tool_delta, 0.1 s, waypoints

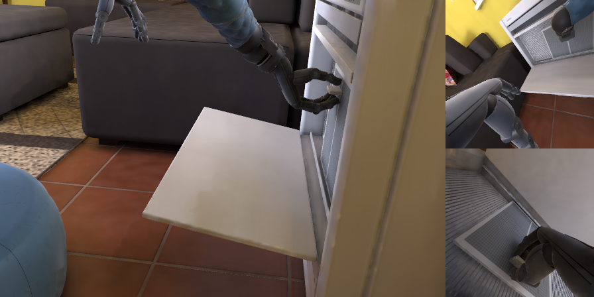R 243 213 816, 100 1 1, -1 100 0, 23, tips 17 26 123, 25 65 125, 6 66 124, -14 65 121. L -236 137 945, 0 100 0, -79 0 -61, 96, tips 17 13 122, 29 -106 123, 6 -107 125, -18 -107 121. Camera 587, 2 40 92, 100 -4 0

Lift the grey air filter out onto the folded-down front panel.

R500500499501500499495t500504499i500497499m500498500r500497500 L500501501500500500500
